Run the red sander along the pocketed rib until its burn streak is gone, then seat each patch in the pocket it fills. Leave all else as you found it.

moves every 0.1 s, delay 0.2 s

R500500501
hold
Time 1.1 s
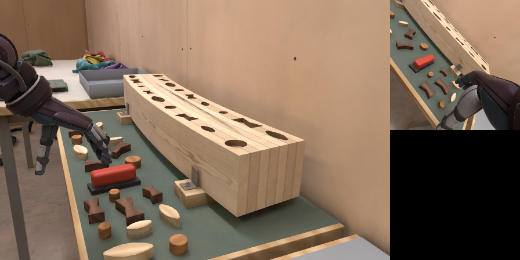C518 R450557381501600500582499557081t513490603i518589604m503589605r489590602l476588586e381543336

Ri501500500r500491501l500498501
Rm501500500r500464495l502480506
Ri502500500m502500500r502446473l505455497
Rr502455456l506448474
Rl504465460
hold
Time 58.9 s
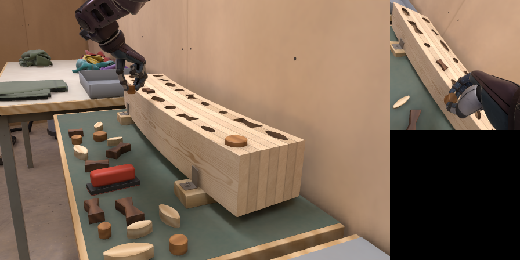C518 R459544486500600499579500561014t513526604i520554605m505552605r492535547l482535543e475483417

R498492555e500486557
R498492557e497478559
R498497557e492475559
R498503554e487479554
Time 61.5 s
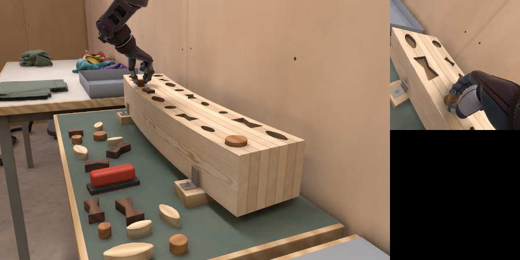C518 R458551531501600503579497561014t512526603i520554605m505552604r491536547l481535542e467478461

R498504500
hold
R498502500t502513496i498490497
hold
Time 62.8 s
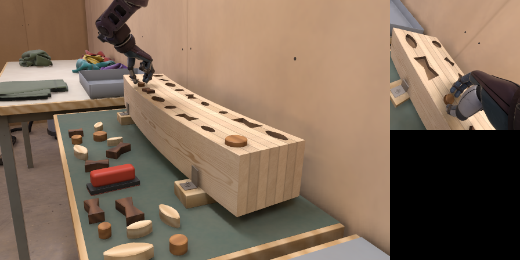C518 R457547529501600503578497562037t512515604i520565605m505565605r491535548l481535544e469474460

R458502468499489499500l501498503e502492500
R456513466499488500500r500500502e498505501
R456521466498488500500l501499502e496517500
R458525468498488500500e493524501
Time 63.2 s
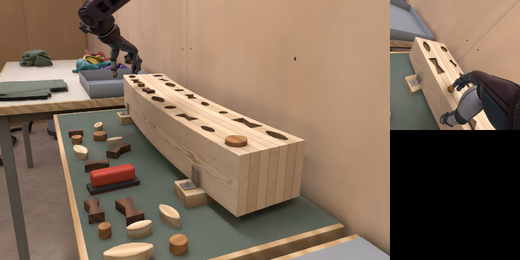C518 R443544519502600503569496572059t512504605i520575605m505575605r491534552l482533548e470473459

R460529471499488500500r500500502l500500501e490528502
R462533473499488500500e488534498
R465538476499488501500l500501501e486536496
R470542478499489500500
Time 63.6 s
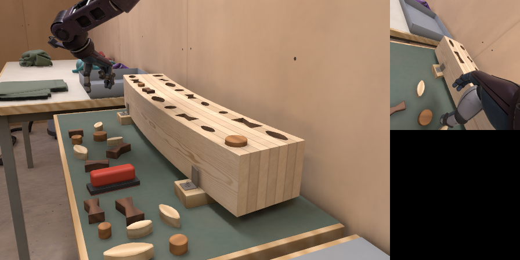C518 R426555506501600502556498583059t512503605i520575605m505575605r491534554l482532549e466485459

R478542483499490500500e486535489
R485540488499491500500e488534480
R492533493500493500500e491528478
R496524497500496500500e493520482
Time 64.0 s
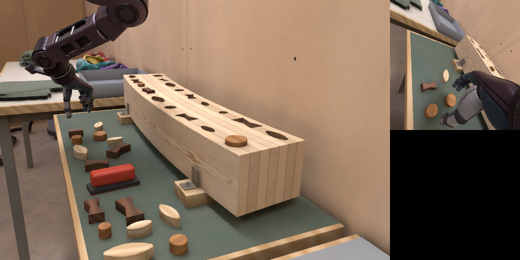C518 R415572498501600500542499591059t512503605i520575605m505575605r491534555l482533550e460499454

R498514500e496513487
R499507501e498508490
hold
hold
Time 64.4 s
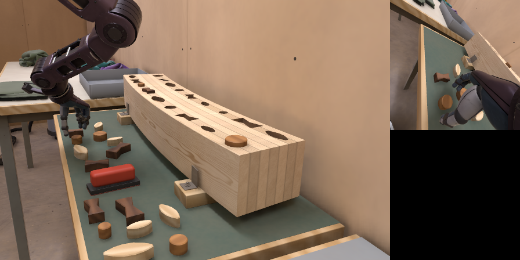C518 R414581497501600500538500593059t512503605i520575605m505575605r491534555l482533550e458506449

hold
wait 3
R500500501
hold
hold
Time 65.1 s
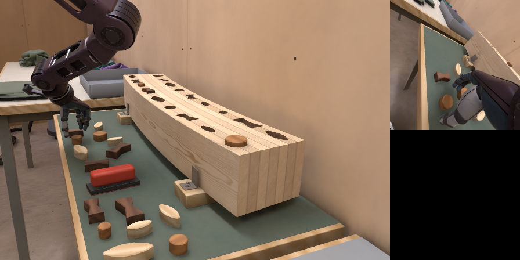C518 R414581497501600500538499593059t512503605i520575605m505575605r491534555l482533550e458506448

hold
R499508501t500512500i500488500m500488500
R500515501
R500514500t500511500i500488500m500488500
R499508499t500510500m500495500
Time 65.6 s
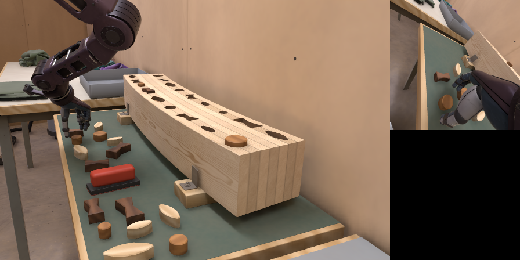C518 R414583497501600500538499593049t512508605i520569605m505569605r491534555l482533550e457507448

Rt500505500i500495500m500495500
Ri500495500m500495500
Ri499499500m500499500
Rt501506498i499497499m500497499l500500499
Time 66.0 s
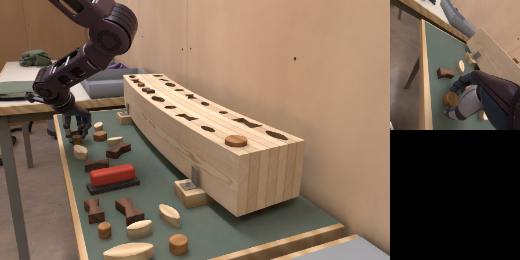C518 R414586497501600500538499593029t512519605i520560605m505560605r491534555l482533550e456508448

R499495500t501514497i499494499m500495498r500500498l500500498
R499488500t502519495i499491498m499491497l501500498
R499479501t501517496i499491498r500500498l501500498e509489502
R500474501i499490497m500491497r500500498l501501498e510487503
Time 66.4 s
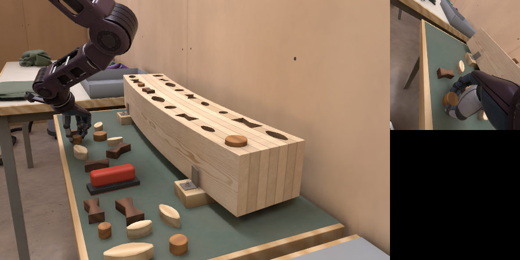C518 R414585497501600500538499593024t513521604i520558605m505558605r491534554l482533549e457508447

R499482500r500500498e507491502
R499493500i499491498r500500498l500500498
Rt501515496i499492498m500493498r500500498l500500498
Rt501513496i499493498r500500498
